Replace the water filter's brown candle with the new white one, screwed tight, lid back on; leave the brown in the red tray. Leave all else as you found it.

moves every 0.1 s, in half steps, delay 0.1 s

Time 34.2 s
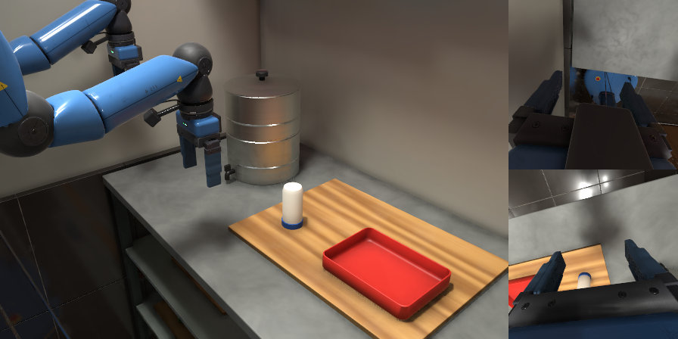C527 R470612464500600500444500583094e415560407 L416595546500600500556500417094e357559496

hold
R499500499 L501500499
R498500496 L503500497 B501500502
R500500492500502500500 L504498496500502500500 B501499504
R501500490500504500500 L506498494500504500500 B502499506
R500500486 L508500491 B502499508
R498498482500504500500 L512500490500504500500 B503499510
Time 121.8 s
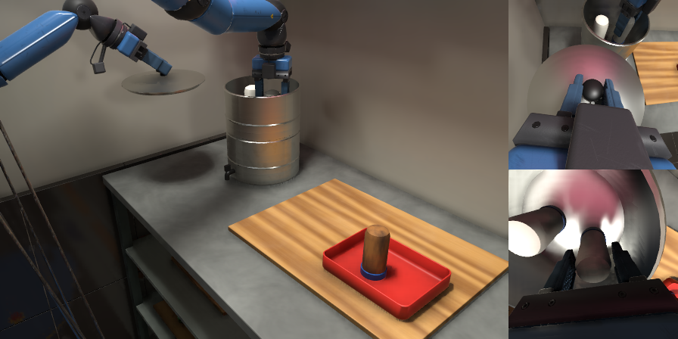C527 R510604545500600500597500474057e467525481 L444576540570564532541501409033e340563479

R500500500500410500500
R499498499500396500500
R499498499500394500500
R499500499500394500500
R499500499500394500500
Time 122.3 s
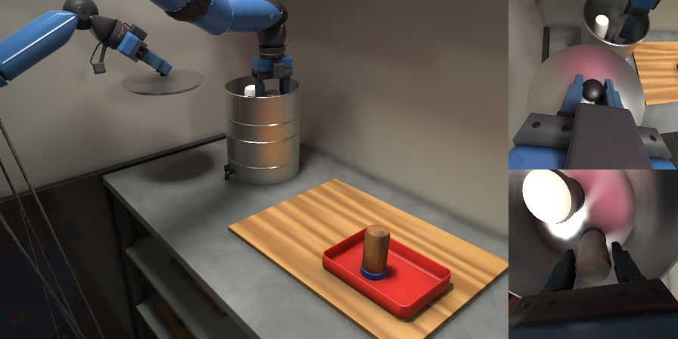C527 R510605545500600500589500546057e467525481 L444576540570564532541500409033e340563479

R500500500500392500500
R500500500500394500500
R500498500500394500500
R499498499500394500500
R499498499500394500500
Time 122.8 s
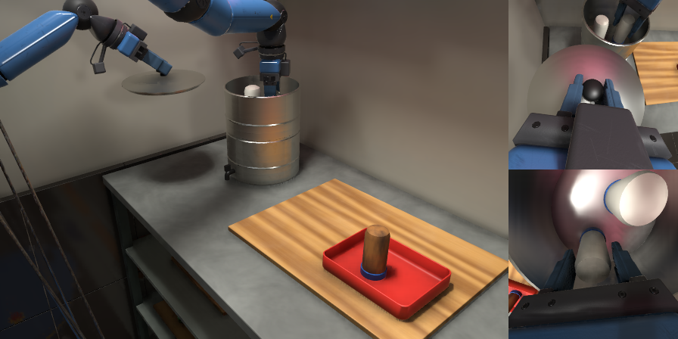C527 R510605545501600500507500600057e467526480 L444576540570564532541500409033e340563479

R499500499500394500500
R500498500500394500500
R500498500500394500500
R500498500500394500500
R500500497500394500500
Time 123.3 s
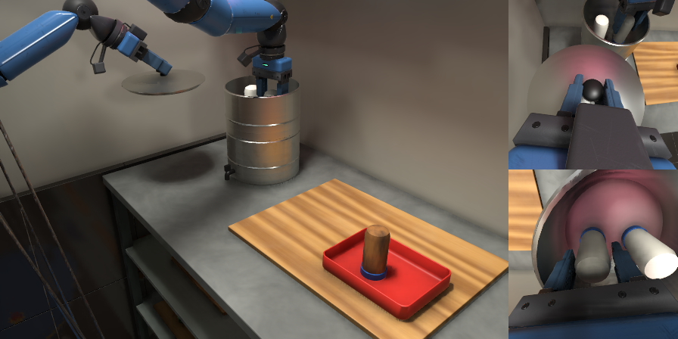C527 R510605545500600501413500550057e467526480 L444576540570564532541500409033e340563479

R501500499500394500500
R499498499499394499500
R499498499499394499500
R499500499500394500500
R500498500500394500500
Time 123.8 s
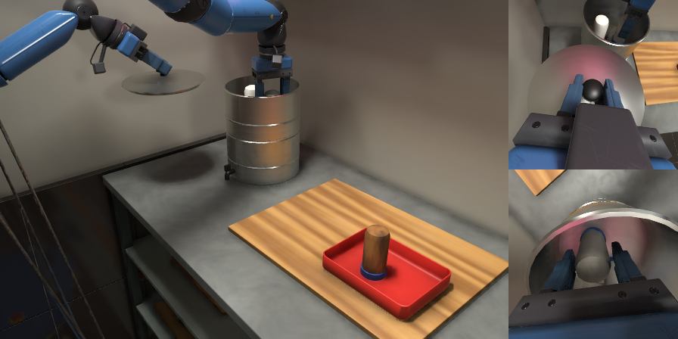C527 R510605545500600500408500462057e467526480 L444576540570564532541500409033e340563479

R500500500500394500500
R500500500500394500500
R500500500500394500500
R500498500500394500500
R500498500500394500500
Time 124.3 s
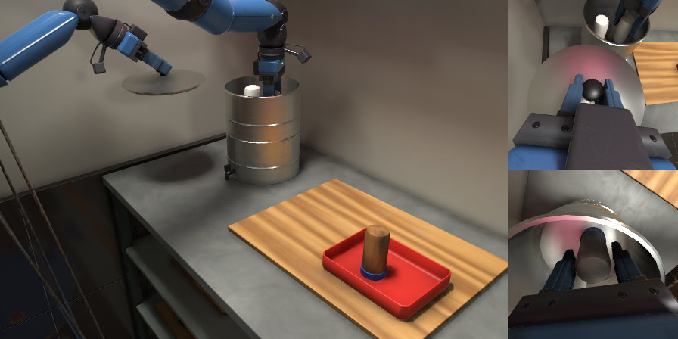C527 R510605545500600500484500401057e467525481 L444576540570564532541500409033e340563479

R499498499500394500500
R499498499500402500500
R500500500500438500500
R500500500
hold
